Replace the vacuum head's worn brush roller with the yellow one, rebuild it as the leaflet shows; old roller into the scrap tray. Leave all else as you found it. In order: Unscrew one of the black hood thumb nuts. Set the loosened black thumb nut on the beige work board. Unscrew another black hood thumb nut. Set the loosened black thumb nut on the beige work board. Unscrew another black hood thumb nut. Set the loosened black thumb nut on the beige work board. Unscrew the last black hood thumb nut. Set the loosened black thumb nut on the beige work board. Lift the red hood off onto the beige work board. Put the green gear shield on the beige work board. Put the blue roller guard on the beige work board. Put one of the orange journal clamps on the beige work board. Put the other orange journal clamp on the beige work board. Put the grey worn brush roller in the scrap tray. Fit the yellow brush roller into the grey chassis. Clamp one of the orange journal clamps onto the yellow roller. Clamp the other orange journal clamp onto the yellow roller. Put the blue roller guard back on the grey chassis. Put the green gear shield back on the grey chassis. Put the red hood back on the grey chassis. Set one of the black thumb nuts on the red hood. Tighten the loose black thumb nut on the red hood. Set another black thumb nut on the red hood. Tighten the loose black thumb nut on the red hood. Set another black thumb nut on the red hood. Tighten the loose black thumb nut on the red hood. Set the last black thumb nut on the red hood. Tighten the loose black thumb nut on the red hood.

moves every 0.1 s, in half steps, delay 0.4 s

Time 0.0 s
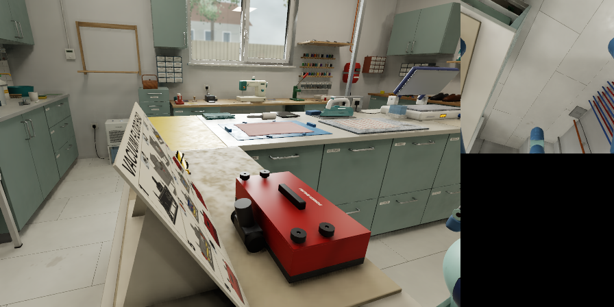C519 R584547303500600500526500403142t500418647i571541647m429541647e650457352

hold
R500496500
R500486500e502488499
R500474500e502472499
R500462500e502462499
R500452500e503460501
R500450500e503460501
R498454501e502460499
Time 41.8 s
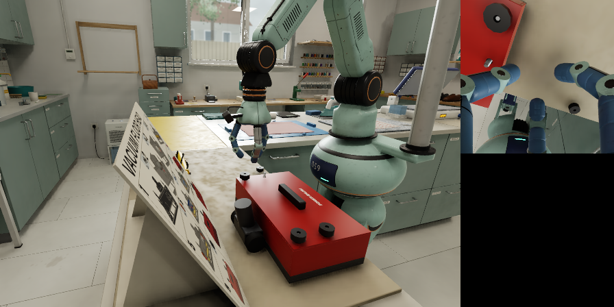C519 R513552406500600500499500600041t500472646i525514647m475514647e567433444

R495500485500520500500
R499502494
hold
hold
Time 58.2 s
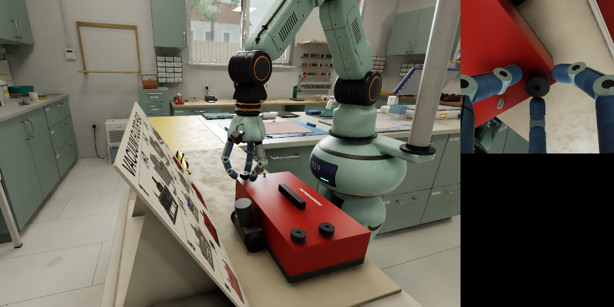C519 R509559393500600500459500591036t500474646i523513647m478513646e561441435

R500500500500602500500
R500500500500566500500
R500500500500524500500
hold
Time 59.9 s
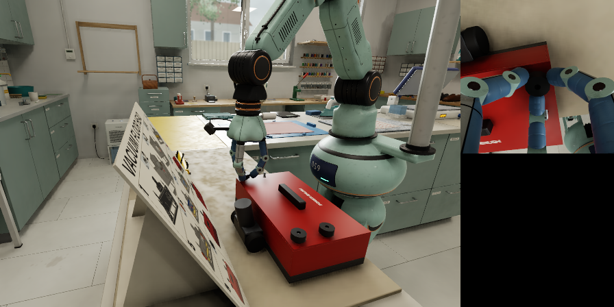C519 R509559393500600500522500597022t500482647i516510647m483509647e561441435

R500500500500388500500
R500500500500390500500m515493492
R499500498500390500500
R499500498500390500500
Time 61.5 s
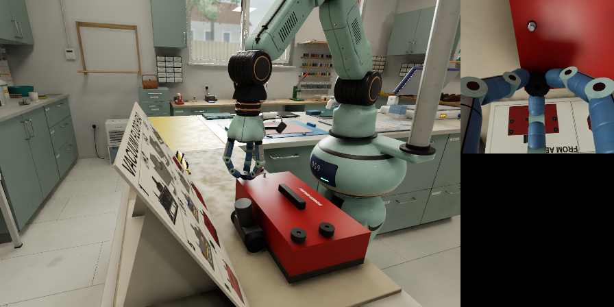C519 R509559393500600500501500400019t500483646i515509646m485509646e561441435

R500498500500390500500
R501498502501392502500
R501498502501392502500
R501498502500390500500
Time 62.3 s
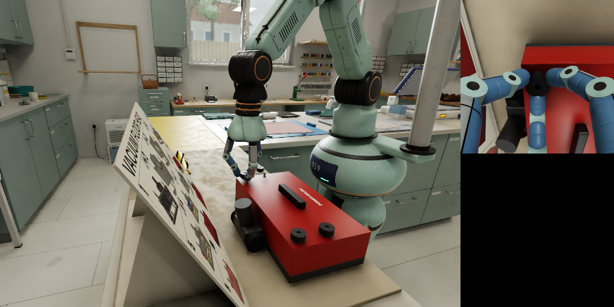C519 R509559393500600500600500498020t500483646i516509646m485509646e561441435

hold
hold
hold
hold
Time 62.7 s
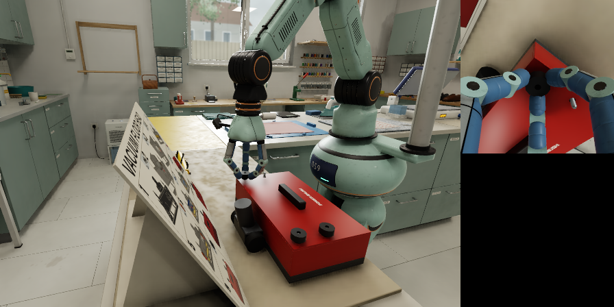C519 R509559393500600500589500545020t500483646i516509646m485509646e561441435

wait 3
Rt500506497i492494496m508497496
R501496502500502500500t500499500i499500500m501500500
R501496502500504500500t500498500i502501500m498501500
R501498502500512500500t500496500i504502500m497502500
R500500500500546500500t500494500i506503500m495503500
R500500500500580500500t500494500i505503500m495503500
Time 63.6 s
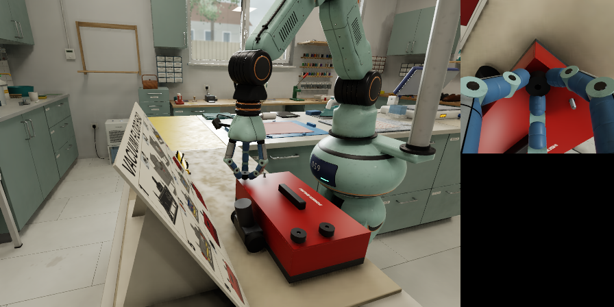C519 R509559393500600500590500544022t500481647i517510646m484510646e561440435

R500500500500598500500
R500500500500602500500
R500502500500602500500
R500500500500600500500
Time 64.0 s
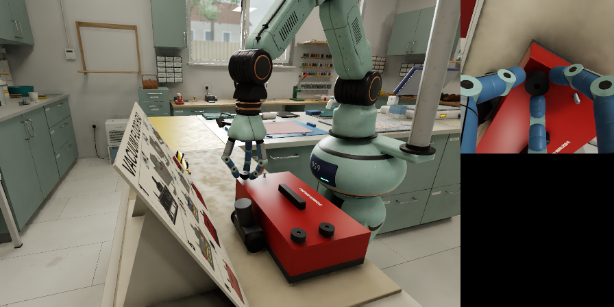C519 R509559393500600500599500513033t500475647i521512646m479512646e561440435

R500500500500600500500
R500500500499604498500
R500500500499602498500
R498500501500602500500
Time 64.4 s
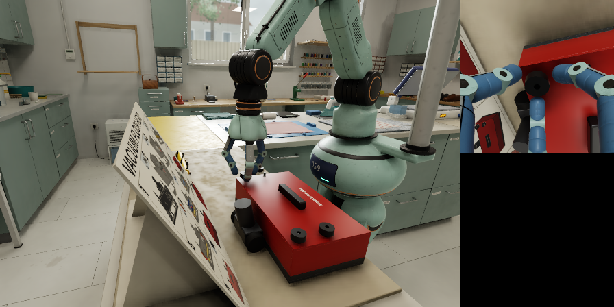C519 R509559393499600500575500434036t500474647i523513646m478513646e561440435

R500500500500602500500
R500500500500602500500
R500500500500600500500
R500500500500600500500
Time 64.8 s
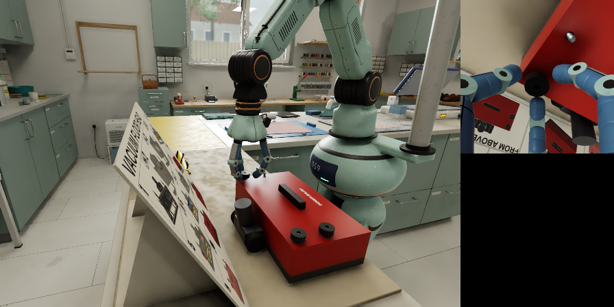C519 R509559393500600500518500402037t500474647i523513646m478513646e561440435

R500500500500600500500
R500500500500602500500
R500500500500602500500
R500500500498596501500
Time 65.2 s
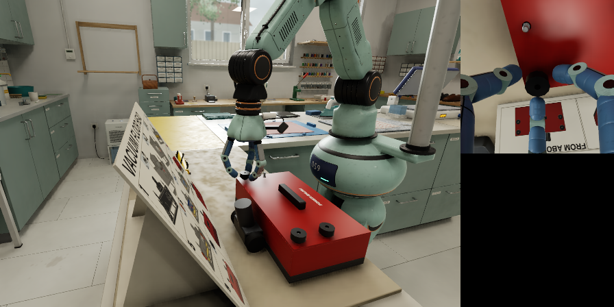C519 R509559393500600500437500422037t500474647i523513646m478513646e561440435

R500500500498560501500
hold
hold
R500500500500500500500
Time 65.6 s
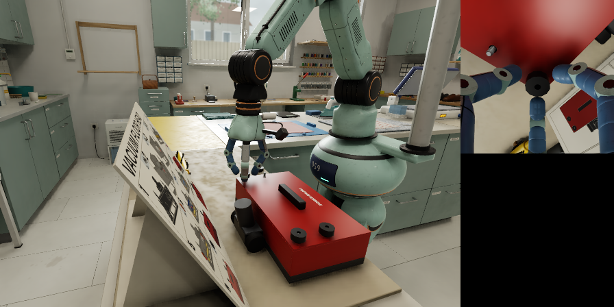C519 R509559393499600500402499482037t500474647i523513646m478513646e561440435

hold
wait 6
R500502500t500505500i496498500m503498500
R500502500500498500500
Rt500505500i496498500m503498500
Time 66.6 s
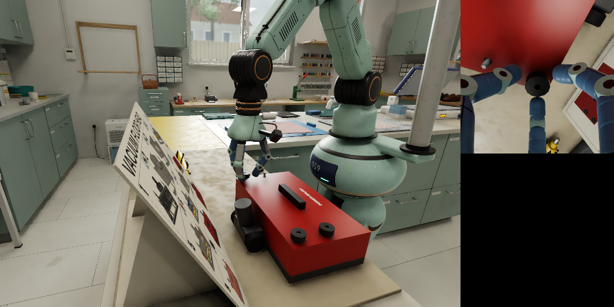C519 R509559393500600500401499485037t500474647i523513646m478513646e561440435

R500500500500498500500t500505500i496498500m503498500
R500500500500498500500t500505500i496498500m503498500
R500500500500490500500t500502500i496498500m503498500
R500500500500454500500t500499499i496497500m503498500
R500500500500416500500i501500500m504498500
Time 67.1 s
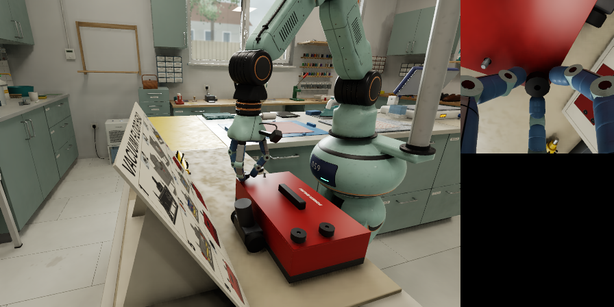C519 R509559393500600500401499484025t500480647i518511646m481511646e561440435

R500500500500400500500t500506498i495496497m505498498
R500500500502396499500t500511496i489493493m511495494
R502500499502398499500t500515494i483490490m516492490
R501500497500396500500t500513495
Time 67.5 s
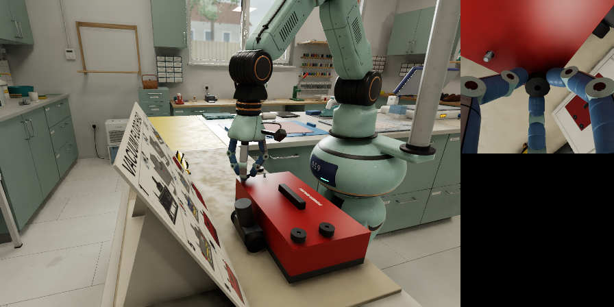C519 R509559393500600499417499444023t500480646i516510647m483508647e561440435

R499498498500396500500i485489492m516494492
R499498498500396500500m517495492
R501500497498396501500t500512494
R501500497498396501500
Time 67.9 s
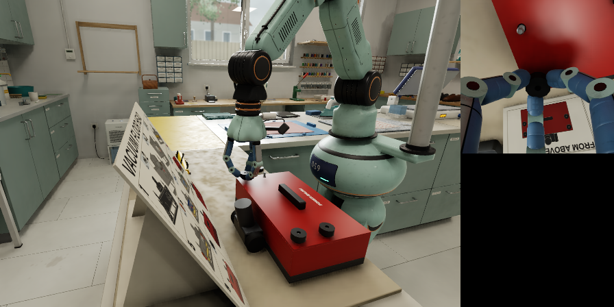C519 R509559393500600500480500402019t500483646i514511646m483507646e561441435

R501498497501394502500
R501498497501396502500
R502500499500396500500
R502500499500394500500
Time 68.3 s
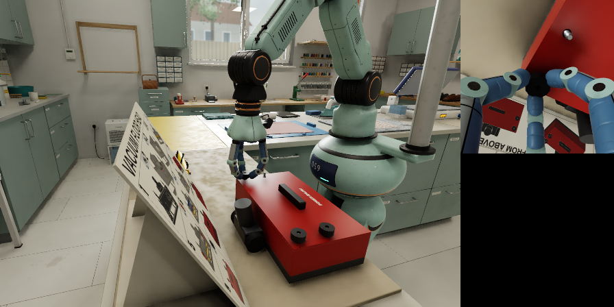C519 R509559393500600500547500411019t500483646i515510646m483507646e561440435

R502500499500394500500i483490490m514495493
R502498499500402500500
R500496500500440500500
R501490502500476500500
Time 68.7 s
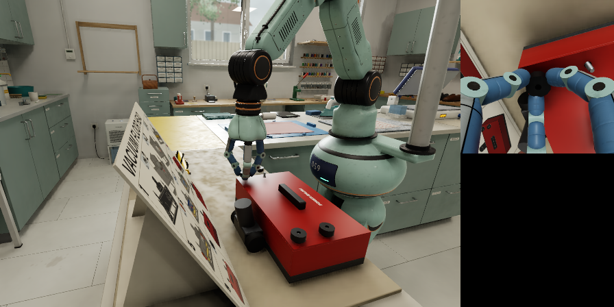C519 R509559393500600500598500480019t500483646i516509647m485508645e561440435

R503476501t500511495i486492492m512496495
R502464499t500509496i488494494m509497496
R500462500i488493493
R500466500t500508496i487492493
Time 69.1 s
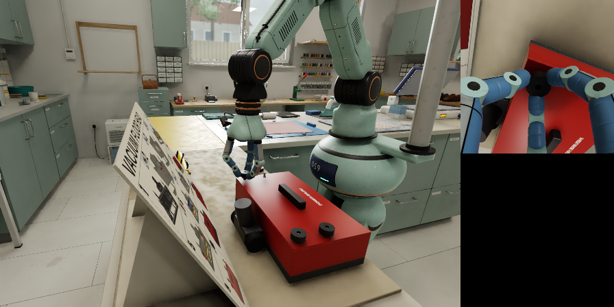C519 R509557393500600500599500517019t500483646i516510647m485508646e561440435

R501478502
hold
hold
hold
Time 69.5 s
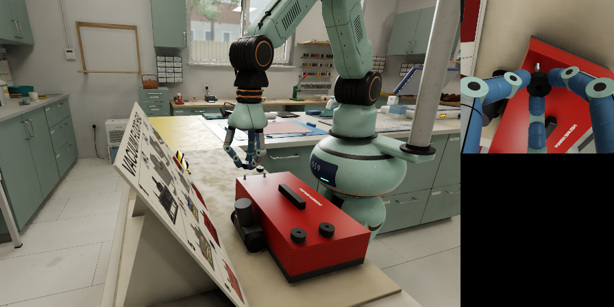C519 R509550393499600500599501517020t500484646i516511647m484509646e564437438

R502508525500540500500
R505514552500580500500
R504516564500596500500t500509496i486492493m511496495
R502518565500598500500t500510495i485491491m512495494
R503520562500596500500t500511494i483490490m514494493
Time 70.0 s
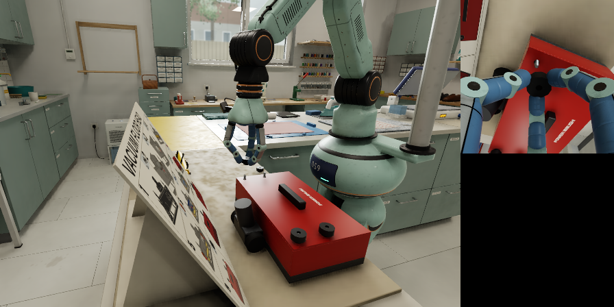C519 R509550394500600500599500514020t500484646i516511647m484509646e565436439

R506522563500596500500t500512494m515494493
R506524563500596500500
R503524562500594500500
R504526559501596497500
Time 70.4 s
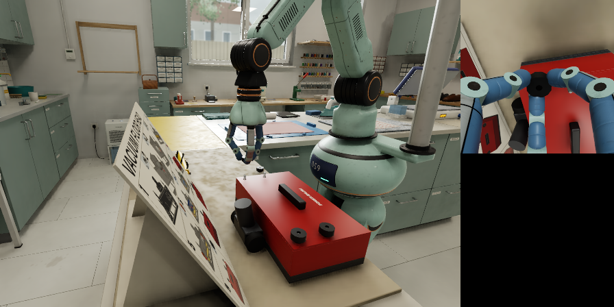C519 R510553407500600500584500445019t500484646i515511646m484509646e565434445

R505528557501596497500
R505530557500596500500
R505532557501594502500
R504536555502594499500
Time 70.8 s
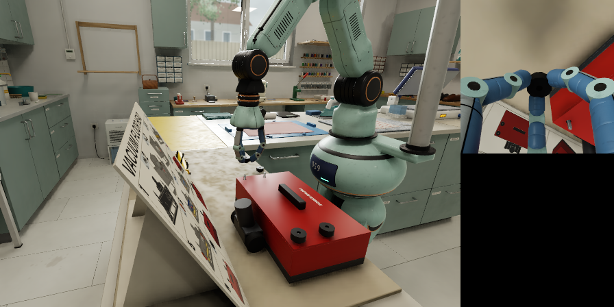C519 R511559421500600499527500404019t500485645i515511646m484509646e564433449

R505540552500596500500
R505546546500598500500
R504548540500590500500
R501540523500556500500
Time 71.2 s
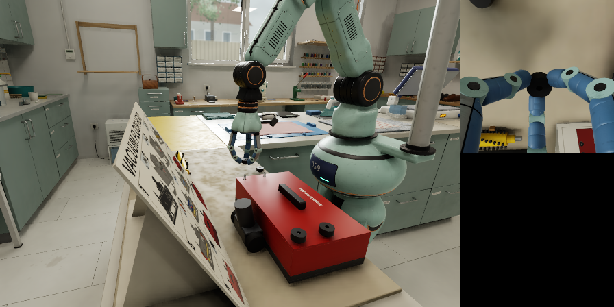C519 R512567435500600500450500414019t500485645i515511646m484509646e561434453

R501528506500518500500
R501520502t500509496i485492493m513496495
R500512500t500507497i488493494m510497496
R500506500i487492493
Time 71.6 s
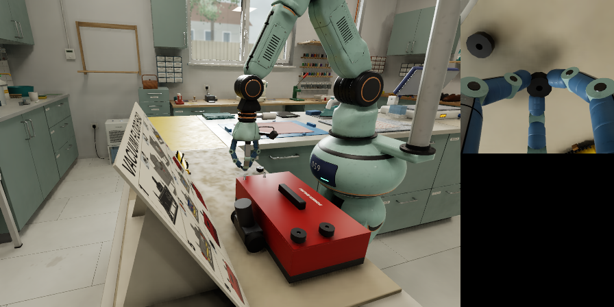C519 R513575442500600499410500456019t500485645i515511646m484509646e555438455

hold
Rt500509496i485491492m512496495
Rt500510495i484491491m514495493
Rt500508496i487493493m511496495
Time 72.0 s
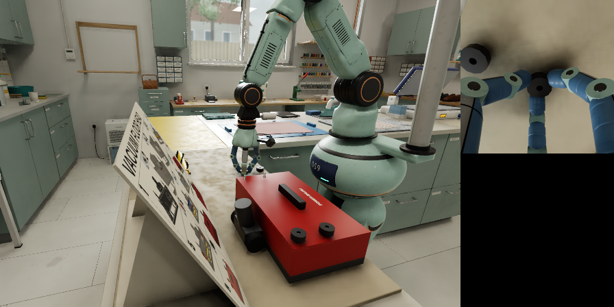C519 R513579443500600499409500459020t500484645i515511647m484509646e553440454

Rt500503499i495497498m504499499
Rt500499500i501500500m499501500
Rt500496500i503501500m497502500
Rt500495500i504502500m496503500
Rt500489500i508504500m492505500
Rt500492501i506502500m494503500
Rm497502500
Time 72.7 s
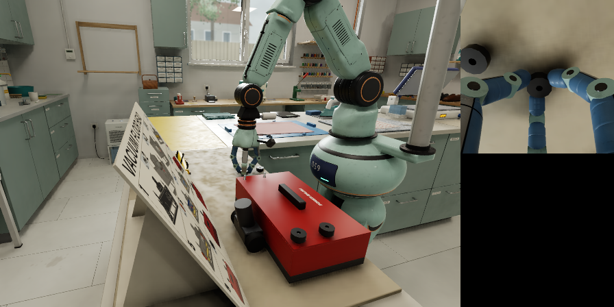C519 R513579443500600499409500458022t500483646i516512647m483510646e553440454

hold
Rt500499500
R500496500
R500478500
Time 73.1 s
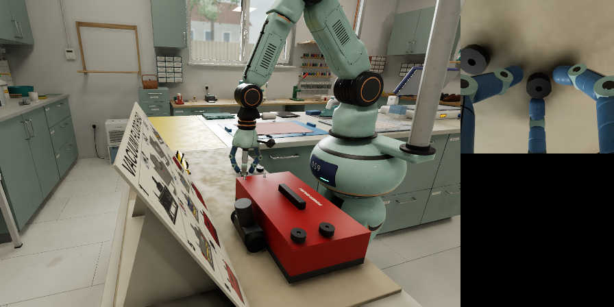C519 R513579443500600499409500458039t500473646i523515647m476514646e553440454

R501456493500506500500
R507436460500528500500
R512424423500552500500
R514428402500564500500
R514438393499566498500
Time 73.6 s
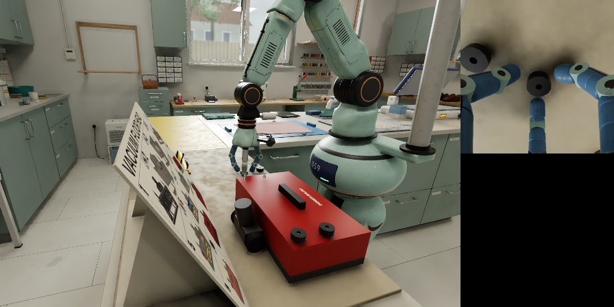C519 R513574442500600499408499460040t500472646i524515647m476514646e556437455

R516446386499566498500
R520450380499568498500
R520456376499568498500
R519462374497566499500
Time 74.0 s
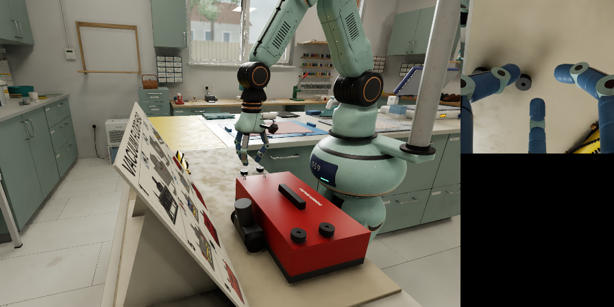C519 R516559423499600500400499502040t500472646i524515647m476514646e567431450

R516470373498568501500
R515476375498568501500
R513484376497566499500
R515490374497568499500
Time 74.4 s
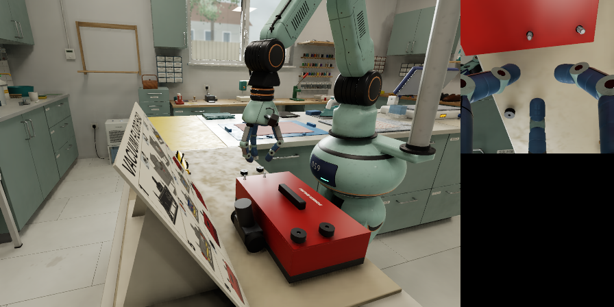C519 R520550400500600501410500545040t500472646i524515647m476514646e571432441

R516500373497566499500
R516506373498566501500
R518518372498568501500
R517526379498568501500
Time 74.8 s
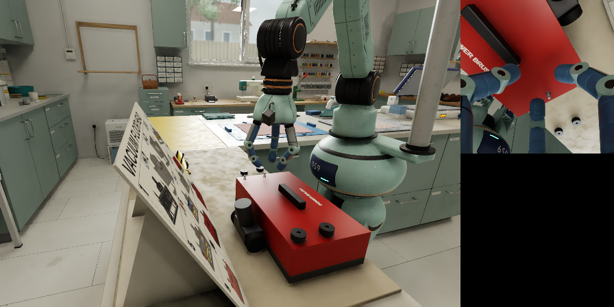C519 R523545373500600500443500582040t500472646i524515647m476514646e570438428

R511526410498566501500
R505518446498562501500
R501510473497538499500
R500506489
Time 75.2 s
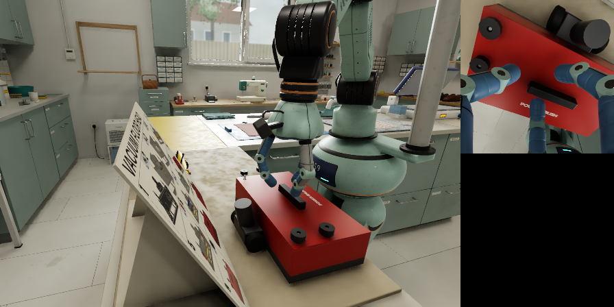C519 R527547345500600500490499599040t500472646i524515647m476514646e569453411

R500504496498502501500
R499502498
hold
hold
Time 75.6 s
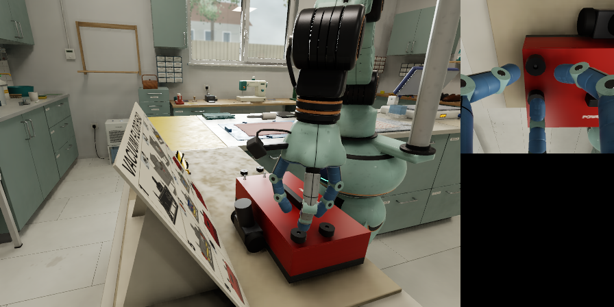C519 R528551335500600500525500597040t500472646i524515647m476514646e569459406

R497514503
R495528504
R496536502
R498534501
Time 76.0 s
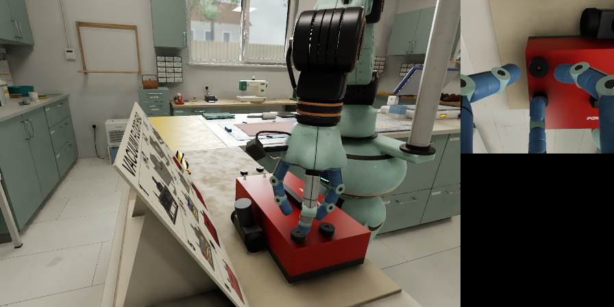C519 R528551334500600499525501597040t500472646i524515647m476514646e569459405

R499526498
R499516498
R500508500
hold
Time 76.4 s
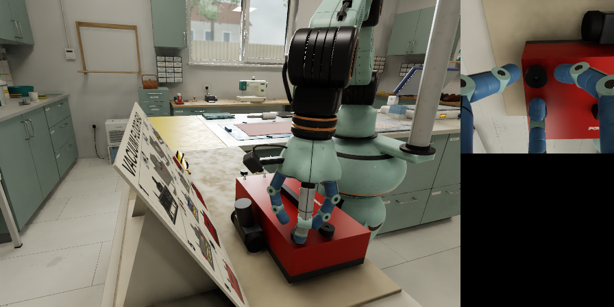C519 R527559335500600500525500597040t500472646i524515647m476514646e568462404

hold
hold
Rt500505500i496497500m504498500
hold
Ri496497500
